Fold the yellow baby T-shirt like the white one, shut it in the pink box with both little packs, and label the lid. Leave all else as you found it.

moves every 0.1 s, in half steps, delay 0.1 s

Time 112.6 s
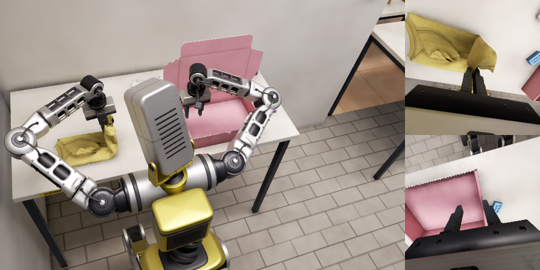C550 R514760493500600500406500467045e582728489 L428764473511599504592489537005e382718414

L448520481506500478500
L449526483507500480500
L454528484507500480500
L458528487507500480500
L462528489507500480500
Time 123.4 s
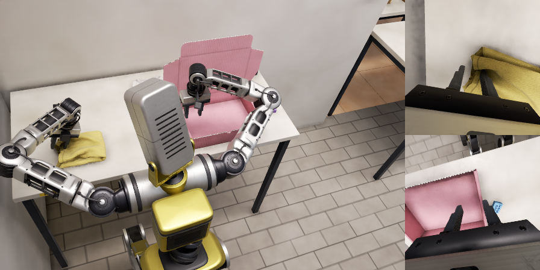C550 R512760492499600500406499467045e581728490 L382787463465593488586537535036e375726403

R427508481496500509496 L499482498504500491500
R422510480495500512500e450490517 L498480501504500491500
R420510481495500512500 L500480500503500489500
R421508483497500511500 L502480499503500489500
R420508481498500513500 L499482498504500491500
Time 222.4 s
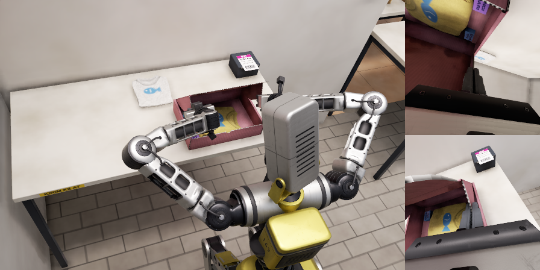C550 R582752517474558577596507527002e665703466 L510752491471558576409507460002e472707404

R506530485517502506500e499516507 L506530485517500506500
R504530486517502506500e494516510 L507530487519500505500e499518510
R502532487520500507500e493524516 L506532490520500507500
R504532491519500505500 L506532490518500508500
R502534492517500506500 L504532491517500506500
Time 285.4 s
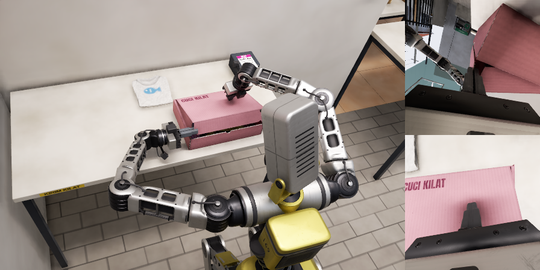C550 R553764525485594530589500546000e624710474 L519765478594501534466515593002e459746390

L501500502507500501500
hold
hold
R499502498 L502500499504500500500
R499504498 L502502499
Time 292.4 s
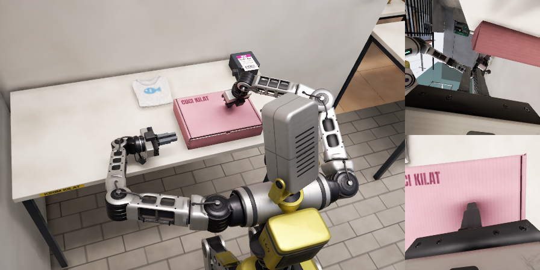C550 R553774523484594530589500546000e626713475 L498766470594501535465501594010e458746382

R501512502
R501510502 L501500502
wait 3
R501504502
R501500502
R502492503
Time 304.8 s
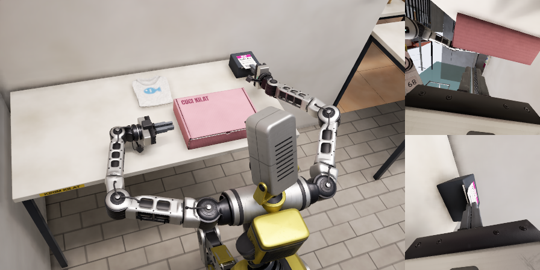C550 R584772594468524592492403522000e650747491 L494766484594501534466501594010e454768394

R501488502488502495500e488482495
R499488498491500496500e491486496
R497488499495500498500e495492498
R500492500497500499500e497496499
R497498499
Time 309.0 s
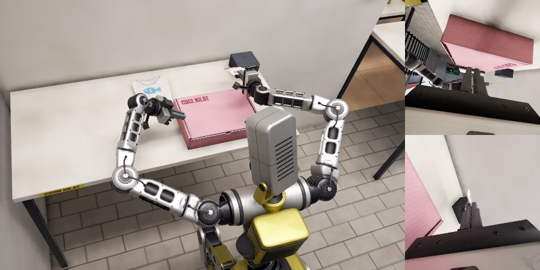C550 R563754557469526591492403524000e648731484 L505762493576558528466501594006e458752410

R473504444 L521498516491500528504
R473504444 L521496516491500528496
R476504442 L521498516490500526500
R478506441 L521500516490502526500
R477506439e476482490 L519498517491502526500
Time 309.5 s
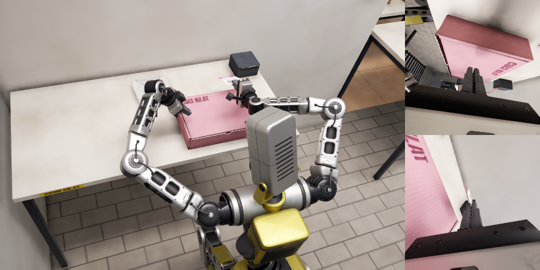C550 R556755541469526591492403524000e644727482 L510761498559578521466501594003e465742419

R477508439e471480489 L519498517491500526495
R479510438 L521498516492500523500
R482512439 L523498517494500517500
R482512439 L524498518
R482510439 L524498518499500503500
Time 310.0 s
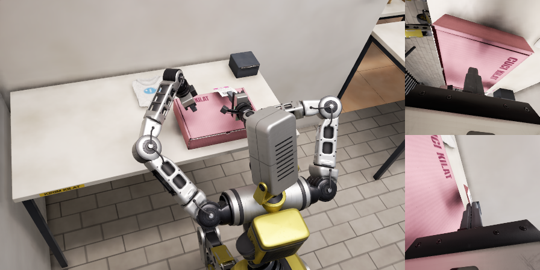C550 R551757524469526591492403524000e637723480 L516761502541590514466501594000e475734428

R482510439 L524500518
R485510442 L526498517
R488508454 L522498515
R491506468e477490488 L516500512
R495504482
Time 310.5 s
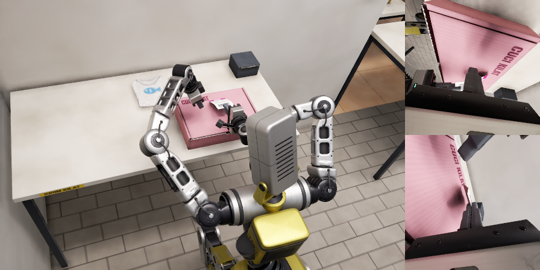C550 R546760509469526591492403524000e629721478 L522760507540591514466501594000e480732434

hold
hold
hold
hold
L500498500
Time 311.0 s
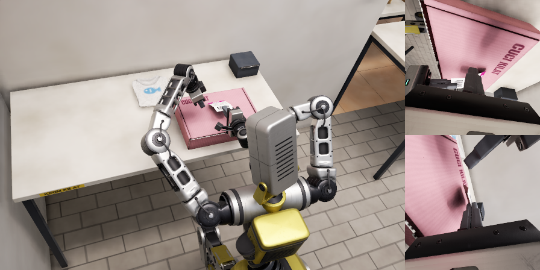C550 R546760507469526591492403524000e627720476 L523760508540591514466501594000e481732434

L499498498
R500498500
hold
hold
hold
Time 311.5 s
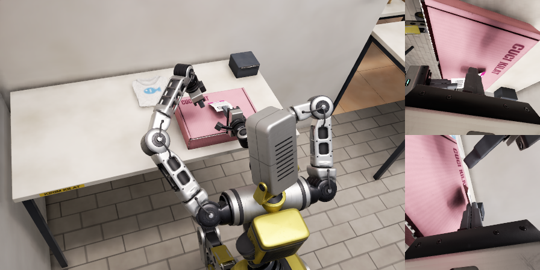C550 R546760507469526591492403524000e627720476 L523760507540591514466500594000e481732434

R500506500 L504500500501500502500
R500510500 L508500502
R500516500 L516502507498500505500
R501518497 L519504510497500506500
R502518495 L526504510497500506500
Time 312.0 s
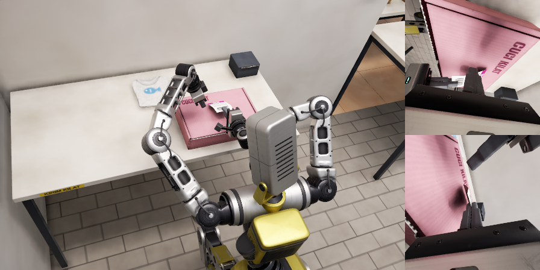C550 R546762507469526591492403524000e626720477 L525760508538591514466500594000e482732435

R502518492 L527504512498500508500
R502520492497500499500 L531506515497500511500
R502522492 L533508514497500511500
R503522494 L533512514496500509500
R502522495 L531514515496500509500
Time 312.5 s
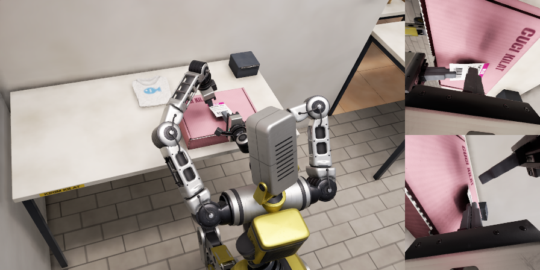C550 R546767505469527591491404525000e624722478 L533762511530595511466500594000e491730441

R502518496497500499500 L528518514495500512500
R502514496 L527520512496500514500e543492519
R502512499497500499500 L525522511496500514500
R502508499 L524520510496500514500
R500504500 L516520507495500512500
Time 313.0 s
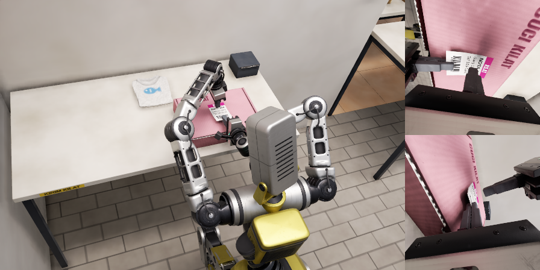C550 R547772504469528591491404527000e623724479 L541767515520598507466500594000e501729446

R499502498 L511516503496500509500
L505510502
hold
hold
hold
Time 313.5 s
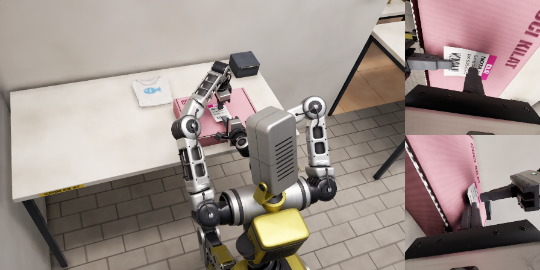C550 R547773504469529591491404527000e623724479 L543770516513599505466500594000e506730449

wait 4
L501508497499500503500
L502516495498500508500
L502520495498500508500
L502518496498500505500
L501516497
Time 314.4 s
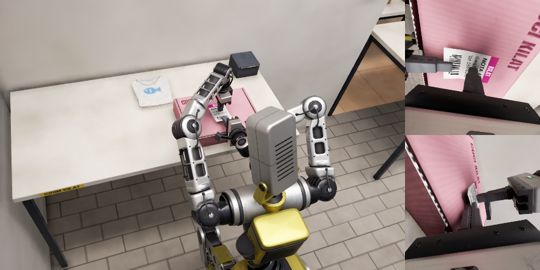C550 R547773504469529591491404527000e623724479 L544773515509600504466500594000e507730449

L502512499
R499498498 L500510500
L500512500
R499498498500500500500
hold
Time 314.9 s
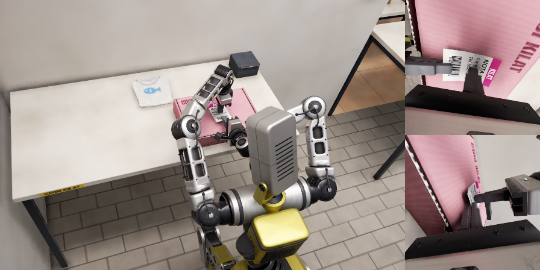C550 R547773504469529590490404528000e623724479 L544775514508600504466499594000e506730449

hold
R500496500501500502514
R502494499501500502509
R502504495
R500500496 L500510500
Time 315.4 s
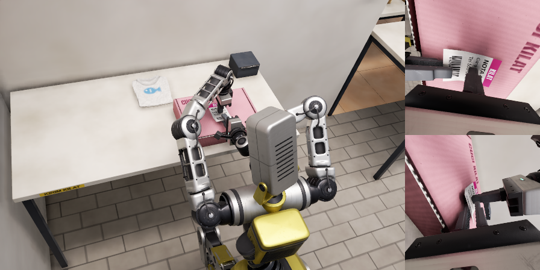C550 R546772504469528591491404527011e623724479 L544775514508600504466499594000e506730449

R501496497
R502498499
R505500493
R507498487
R508496482
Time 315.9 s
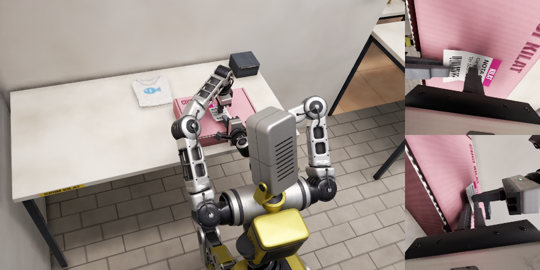C550 R547771502469529591491404527008e623723479 L544775514508600504466499594000e506730449

R508494477
R508492473499500498500
R509488472497500499504
R509488474497500499500
R508490482e502486487
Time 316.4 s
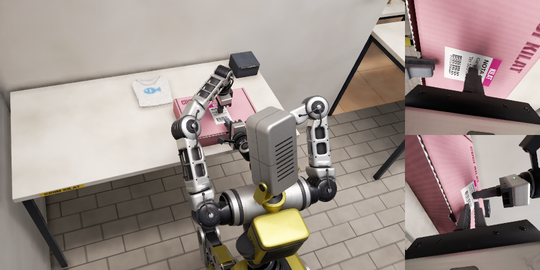C550 R549769496469530590490405528012e623721477 L544775514508600504466499594000e506730449

R505492488
R502494492
hold
R500500500499500498505
hold
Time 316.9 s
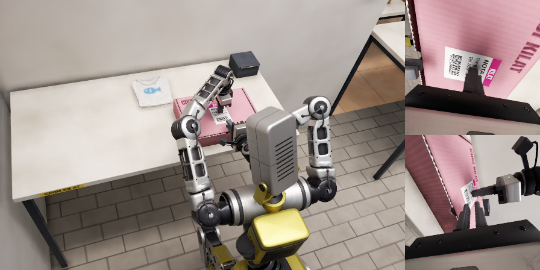C550 R550767492469530590490405529012e624719475 L544775514508600504466499594000e506730449

R500500500500500500497
hold
hold
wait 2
R499500503
R499502503
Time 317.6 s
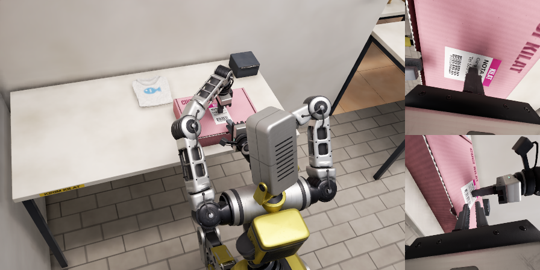C550 R550767492469531590490405529014e624719475 L544775514508600504466499594000e506730449

hold
hold
hold
L500508500498500501514
L502508499500500500516
hold
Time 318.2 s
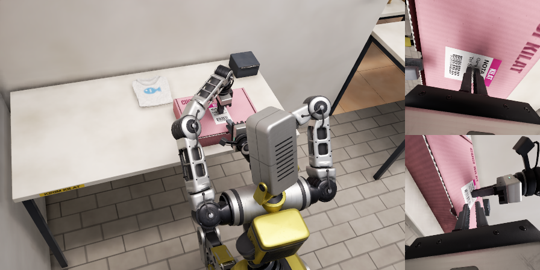C550 R550767493469531590490405529014e624719475 L544775514508600504466499594016e506730449

L500508500500500500512
hold
L500508500500500500512
hold
L498508501500500500512
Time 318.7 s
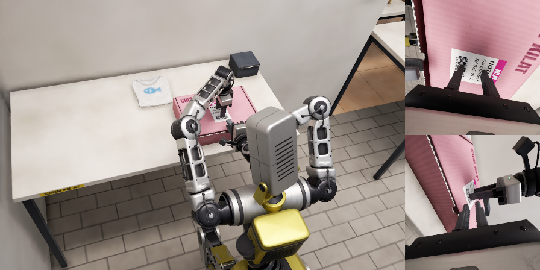C550 R550767492469531590490405529014e624719475 L544775514508600505466498594040e506730449

hold
L499508503500500500512
hold
L500508500500500500512
hold
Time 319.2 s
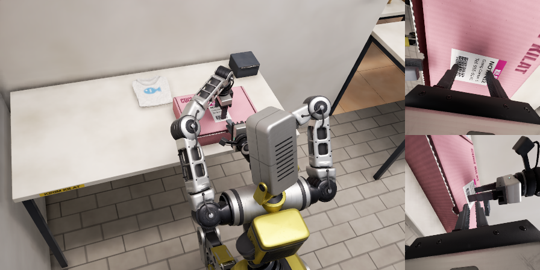C550 R550767493469531590490405529014e624719475 L544775514508600505466498594075e506730449

L500508500500500500510
hold
L500508500498502501504
hold
L502508499500500500500
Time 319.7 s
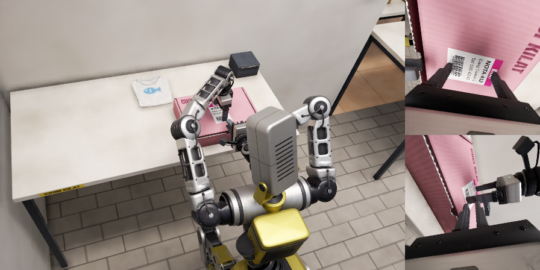C550 R550767493469531590490405529014e624719475 L544775514507600505466498594090e506730449

hold
hold
L501508502
L501510502
L501512502
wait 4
L503508501
L503504501
L503496501
L502488499
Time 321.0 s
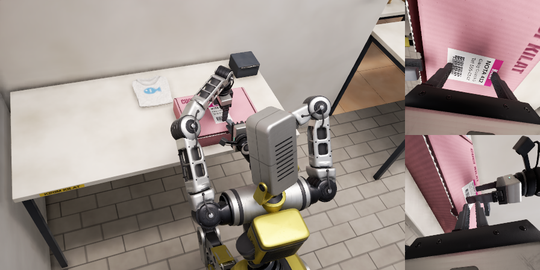C550 R550767493469531590490405529014e624719475 L544775514507600505466498594090e506730449

L496478498500500496500
L494470497501500493505
L490466494502500492500
L490466490503500489500
L487470489503500489500
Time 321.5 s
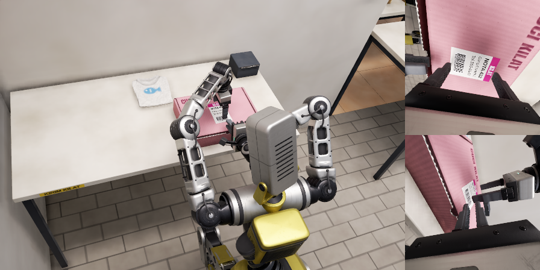C550 R550767493469531590490405529014e624719475 L543769514512599505466499594095e505728447

L489476493501500490500
L494486497
hold
hold
R508492502497500499505 L506504503499500503497
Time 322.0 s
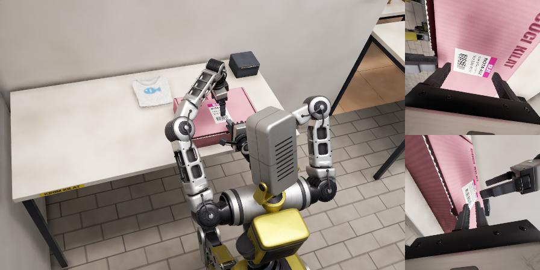C550 R550767493469531590490405529014e624719475 L540764512518598507466500594095e501727445

R520484503496500500515 L513510507498500505493
R532478505495500498500 L520516512498500505500
R539474508494500497510 L524522514499500507497
R543472510492500498500 L527526515499500510500
R543472510492500498509 L527526515499500507500
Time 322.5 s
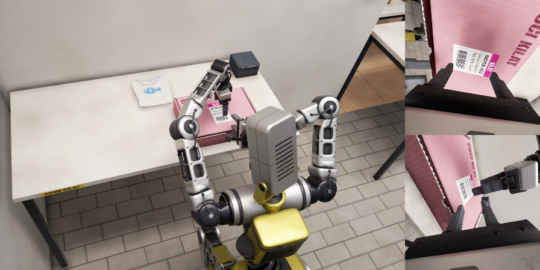C550 R556763494470535589489406533039e633718475 L544767514514599506466500594085e506728448

R543474510492500498500 L522526511498500505500
R544474512492500498510 L514526508498500505500
R547474515492500498500 L510522506500500504500
R546474516494500497510 L506518503
R546476516494502497500e560508484 L505514502
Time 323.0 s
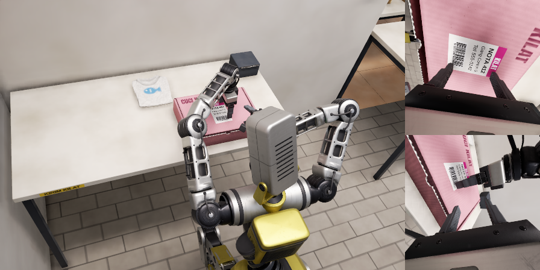C550 R569756497470542586487409540058e652720474 L549773517508600505466498594085e512731451

R546476516492502498510 L503510501
R547476517492500498500
R546478520491500496509 L502508499
R546482520491500496500
R544484521494500497509 L502508496
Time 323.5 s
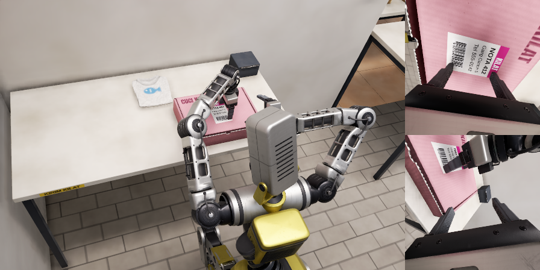C550 R581749501472549582484413546087e667724471 L550775517508600505466498594085e511731451

R545482523495500498500 L504508495
R545482523497500499510 L505508493
R546484525 L505508493e499492494
R543486524500502500504 L505508493e499492494
R534490520 Le496498498
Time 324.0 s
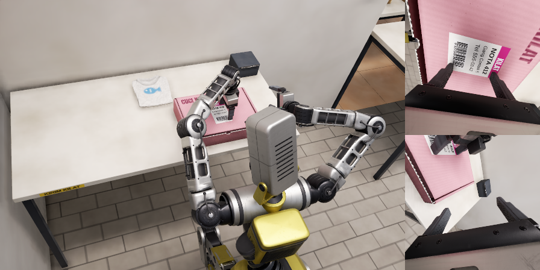C550 R593744507472553580483415550106e679732468 L550775516508600505466498594085e511730451

R524494514 L502508496
R514498508
R505500504
hold
hold
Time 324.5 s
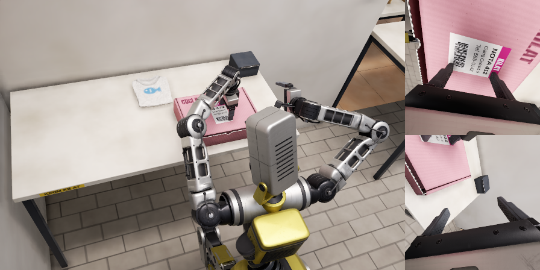C550 R599743510472553580483415550110e683735466 L551775515508600505466498594085e511730450

L502504499
L501498497
L496490498
L488484495
L473484492
L460488490
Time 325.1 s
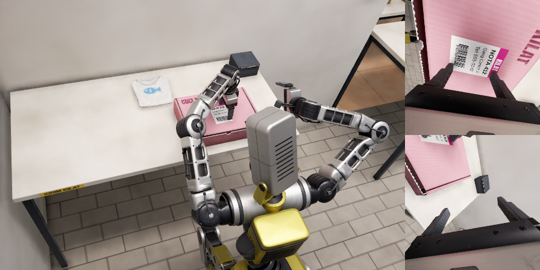C550 R599743510473553580483415550110e683735466 L549773515508600505466498594085e510729450

L455496489
L456504488
L467510491
L479514496
L490518499
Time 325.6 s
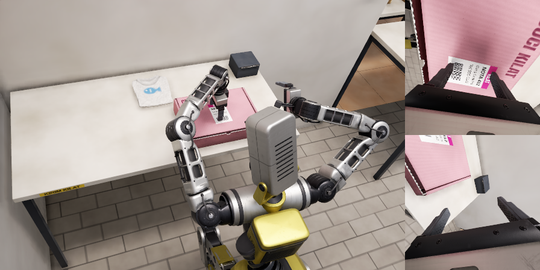C550 R599743510473553580483415550110e683735466 L539773512508600505466498594085e502729446

L496516500
L498512501
L498512501
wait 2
L498506501
L498500501
L498490501
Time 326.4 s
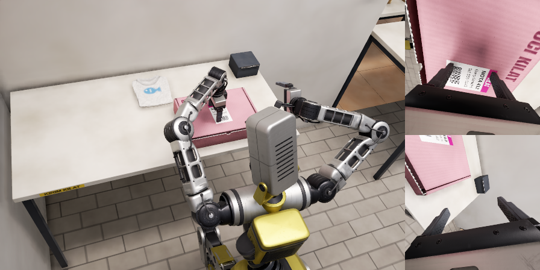C550 R599743510473553580483415550110e683735466 L538775512508600505466498594085e500729446

L496478498499500498505
L492468491502500495500
L485464486504500491500
L477456479504500486500
L468448472505500484503
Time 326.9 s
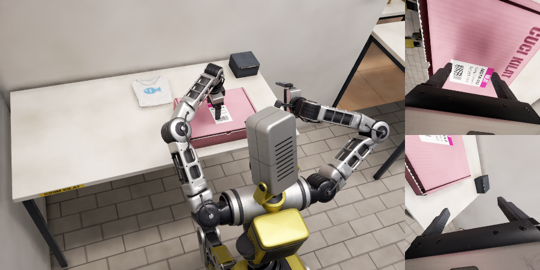C550 R599743510473553580483415550110e683735466 L535768510513599506466498594090e498728444

L461446467505500481500e451488454
L457450465505500481503
L454456464505500481500
L456462463506502483503
L454464459506502483500
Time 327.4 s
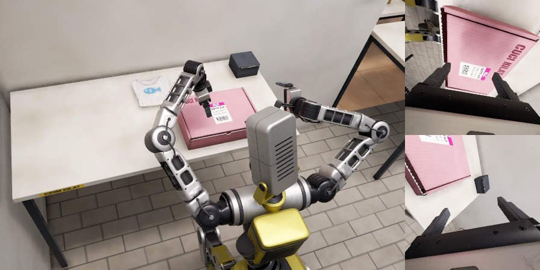C550 R599743510473553580483415550110e683735466 L524755501530595512466499594099e485726432

L452466456505500484503
L451470454505500484500
L451474454505500484500
L449478455505500484500
L447480454504500486505e467518450
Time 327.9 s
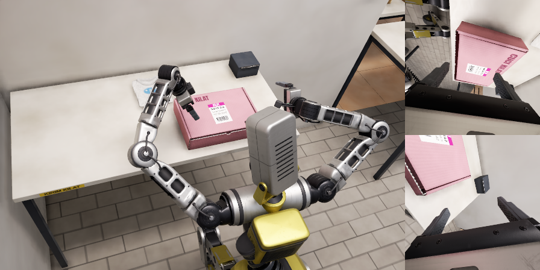C550 R599743510473553580483415550110e683735466 L511746489544588516466500594102e472730419

L445486451501500490500e472514451
L445490451502500495500
L443492452
L444492454500500500503
L454496464
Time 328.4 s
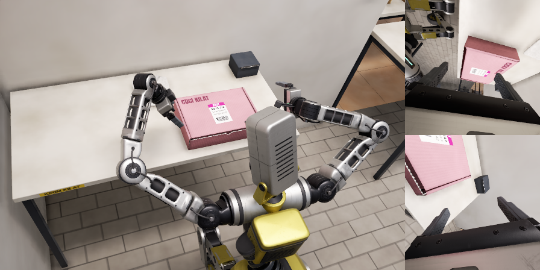C550 R599743510473553580483415550110e683735466 L496743476550585518466500594110e464735407

L469500474
R500500500 L484500488
L495500496
hold
hold
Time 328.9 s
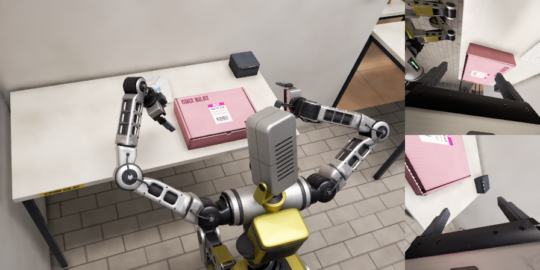C550 R599743510473553580483415550110e683735466 L490743471550585518466500594110e462738402

hold
hold
hold
hold
hold
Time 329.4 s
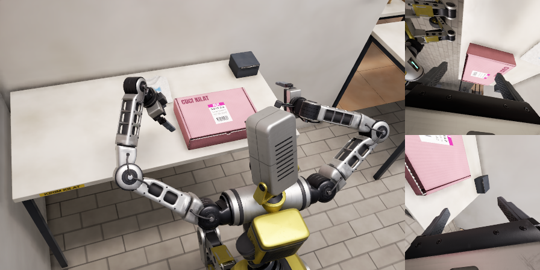C550 R599743510473553580483415550110e683735466 L490743471550585518466500594110e462738402

hold
hold
hold
hold
hold
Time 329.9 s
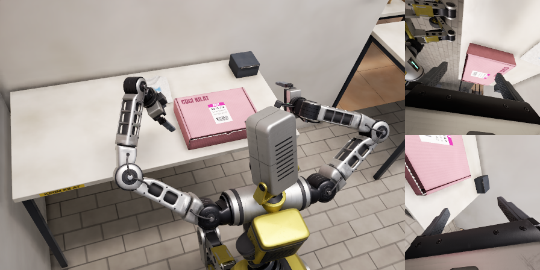C550 R599743510473553580483415550110e683735466 L490743471550585518466500594110e462738402

done
